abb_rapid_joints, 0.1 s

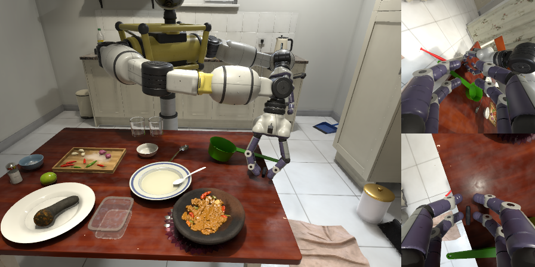R joints 88 6 -93 61 -108 94 24, 889 -106 35, 17 -29 -94, -86 -51 0, 28, tips 30 -27 235, 29 26 235, -29 26 234, -29 -26 234. L joints 67 55 -63 118 -108 44 -13, 770 150 218, 54 -67 -51, -2 -62 79, 40, tips 29 32 234, 29 -33 235, -29 -33 234, -29 33 234. Torso joints 538. Camera 1334 -826 604, -68 58 -45, 64 77 1
T_ROB_R: MoveAbsJ [88.0,5.8,-93.3,60.7,-108.2,94.2,24.3], vmax, fine, tool0;
T_ROB_R: g_MoveTo 27.5;
T_ROB_R: Set_thumb [29.5,-26.7,234.6];
T_ROB_R: Set_index [29.5,26.4,234.7];
T_ROB_R: Set_middle [-29.5,25.9,234.3];
T_ROB_R: Set_ring [-29.5,-26.3,234.3];
T_ROB_L: MoveAbsJ [66.5,54.8,-63.0,118.0,-108.0,43.9,-13.1], vmax, fine, tool0;
T_ROB_L: g_MoveTo 39.8;
T_ROB_L: Set_thumb [29.5,32.5,234.3];
T_ROB_L: Set_index [29.5,-32.9,234.8];
T_ROB_L: Set_middle [-29.5,-32.9,234.5];
T_ROB_L: Set_ring [-29.5,32.7,234.5];
Set_torso [538.4];

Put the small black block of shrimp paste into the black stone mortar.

T_ROB_R: MoveAbsJ [88.0,5.7,-93.4,60.6,-108.3,94.2,24.3], vmax, fine, tool0;
T_ROB_R: g_MoveTo 17.7;
T_ROB_R: Set_thumb [29.5,-21.7,234.6];
T_ROB_R: Set_index [29.5,21.4,234.7];
T_ROB_R: Set_middle [-29.5,21.9,234.3];
T_ROB_R: Set_ring [-29.5,-22.3,234.3];
T_ROB_L: Set_index [29.5,-33.0,234.7];
T_ROB_L: Set_middle [-29.5,-33.2,234.1];
T_ROB_L: Set_ring [-29.5,32.8,234.4];
